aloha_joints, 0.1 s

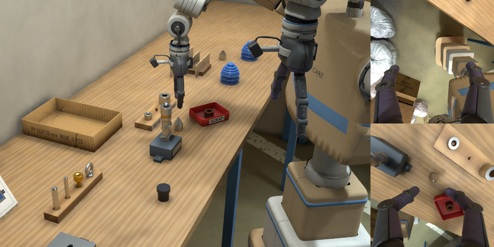R joints 122 25 -127 101 -62 23 -106, 409 -240 111, 0 0 -100, -1 -100 0, 50, tips 0 -33 146, 0 33 147. L joints -11 146 51 114 -83 60 -119, 279 299 345, 0 0 -100, 0 -100 0, 126, tips 0 75 146, 0 -74 147. Torso joints 496. Base. Camera 596 1052 753, -14 -86 -49, -99 15 3
[-0.184, 2.555, 0.882, 1.984, -1.442, 1.040, -2.080, 1.00, 0.000, 0.075, 0.146, 0.000, -0.074, 0.147, 2.133, 0.432, -2.215, 1.763, -1.086, 0.405, -1.858, 0.40, 0.000, -0.033, 0.146, 0.000, 0.033, 0.147, 0.496, 0.000, 0.000, 0.000]

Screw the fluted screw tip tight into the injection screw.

[-0.184, 2.555, 0.882, 1.985, -1.441, 1.039, -2.079, 1.00, 0.000, 0.075, 0.146, 0.000, -0.074, 0.147, 2.053, 0.447, -2.197, 1.754, -1.090, 0.335, -2.012, 0.40, 0.000, -0.034, 0.146, 0.000, 0.033, 0.147, 0.497, 0.000, 0.000, 0.000]
